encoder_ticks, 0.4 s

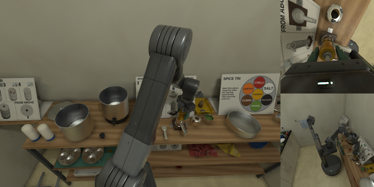R joints 45 46 85 0 49 35, 377 -413 899, 0 0 -100, -99 -16 0, 56. Torso joints 480. Base. Camera -86 -23 1531, 74 -18 -65, -24 -97 0
2563,2569,3014,2047,2606,2451,56,480,0,0,2048

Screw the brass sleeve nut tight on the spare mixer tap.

2564,2569,3012,2050,2609,1905,56,480,0,0,2048
